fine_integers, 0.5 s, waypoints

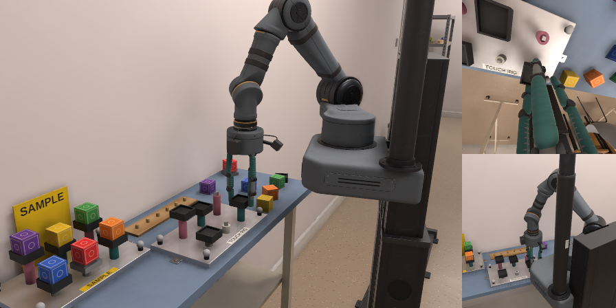R 325 56 78, 0 0 -100, 72 -70 0, 56. Base. Camera 46 1133 543, 27 -92 -29, -96 -28 0
32517,5586,7788,-28931,-12221,-28,5609,0,0,0

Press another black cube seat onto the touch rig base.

32491,5633,6077,-28930,-12231,-29,4677,4,6,0
